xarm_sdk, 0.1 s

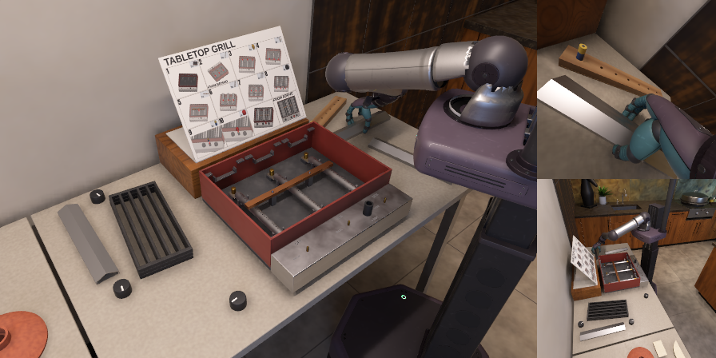R 431 -391 15, 2 0 -100, 93 -37 2, 54, tips 15 10 124, 23 79 125, 7 79 125, -10 41 57, -22 41 52. Base. Camera 57 907 833, 39 -67 -64, -86 -51 1
arm.set_servo_cartesian([430.5, -390.5, 15.4, 178.8, -0.3, 68.4])
arm.set_gripper_position(474)
arm.move_thumb(14.8, 10.1, 124.4)
arm.move_index(23.5, 78.6, 125.1)
arm.move_middle(6.6, 78.7, 125.3)
arm.move_ring(-9.7, 41.3, 56.8)
arm.move_little(-21.6, 41.2, 51.6)
base.move(0.0, 0.0, 0.0)

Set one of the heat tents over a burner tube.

arm.set_servo_cartesian([430.3, -391.2, 22.7, 178.7, -0.3, 68.4])
arm.set_gripper_position(343)
arm.move_thumb(14.9, 23.0, 123.4)
arm.move_index(22.9, 72.3, 124.5)
arm.move_middle(6.5, 72.4, 124.2)
arm.move_ring(-9.7, 41.8, 55.9)
arm.move_little(-21.4, 41.6, 50.7)
base.move(0.0, 0.3, 0.0)
